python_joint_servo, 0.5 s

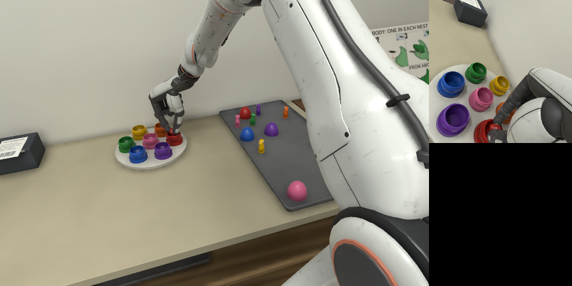R joints 17 45 78 33 42 -85, 786 -116 70, 0 0 -100, 91 43 0, 1, tips 22 49 177, 23 80 178, 9 63 95, -15 59 84, -31 57 76. Torso joints 494. Base. Camera 42 215 521, 70 -47 -55, -59 -81 -6
arm.servo_j([0.302, 0.789, 1.364, 0.574, 0.726, -1.478])
arm.gripper.move(0.001)
arm.move_thumb(0.022, 0.049, 0.177)
arm.move_index(0.023, 0.080, 0.178)
arm.move_middle(0.009, 0.063, 0.095)
arm.move_ring(-0.015, 0.059, 0.084)
arm.move_little(-0.031, 0.057, 0.076)
torso.move(0.494)
base.move(0.000, 0.000, 0.000)

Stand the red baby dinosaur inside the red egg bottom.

arm.servo_j([0.303, 0.787, 1.361, 0.568, 0.731, -1.475])
arm.gripper.move(0.006)
arm.move_thumb(0.022, 0.045, 0.177)
arm.move_index(0.022, 0.084, 0.178)
arm.move_middle(0.009, 0.063, 0.094)
arm.move_ring(-0.015, 0.060, 0.083)
arm.move_little(-0.030, 0.057, 0.077)
